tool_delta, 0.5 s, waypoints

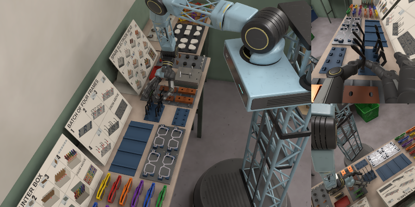R -57 1309 1359, -23 58 -78, -96 0 28, 3, tips 0 -14 176, 30 95 176, 0 13 178, -30 95 176. Camera 1390, -5 71 71, 100 7 0

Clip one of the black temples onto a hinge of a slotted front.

R534492459500500500497t500510496i500500500m500484493r500500500
